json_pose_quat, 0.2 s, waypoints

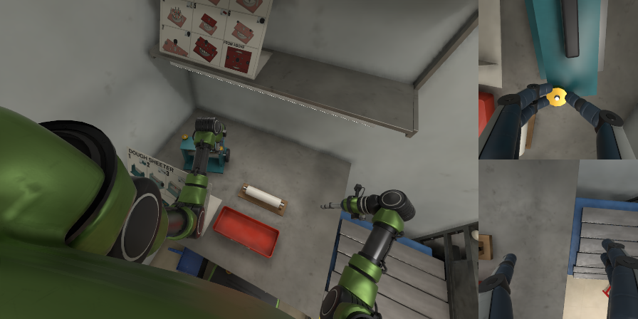R 518 -239 1003, 17 0 -98, 17 -98 3, 126, tips 0 -75 146, 12 74 147, -12 74 147. L 572 369 1022, 0 -1 -100, 99 12 -1, 19, tips 0 19 144, 12 -16 146, -12 -19 146. Base. Head 26 57. Camera 98 32 1808, 48 23 -84, 44 -90 0
{"right": {"position": [0.518, -0.239, 1.003], "rotation": [0.008, 0.992, 0.087, 0.087], "gripper": 0.126, "thumb": [0.000, -0.075, 0.146], "index": [0.012, 0.074, 0.147], "middle": [-0.012, 0.074, 0.147]}, "left": {"position": [0.572, 0.369, 1.022], "rotation": [0.000, 0.663, 0.749, -0.004], "gripper": 0.019, "thumb": [0.000, 0.019, 0.144], "index": [0.012, -0.016, 0.146], "middle": [-0.012, -0.019, 0.146]}, "base": [0.000, 0.000, 0.000], "head": [0.451, 0.999]}

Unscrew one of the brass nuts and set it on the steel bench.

{"right": {"rotation": [0.007, 0.992, 0.087, 0.088]}, "left": {"position": [0.572, 0.368, 1.025], "rotation": [0.001, 0.664, 0.748, -0.002], "gripper": 0.005, "thumb": [0.000, 0.002, 0.137], "index": [0.012, -0.002, 0.140], "middle": [-0.012, -0.004, 0.141]}, "head": [0.448, 0.999]}
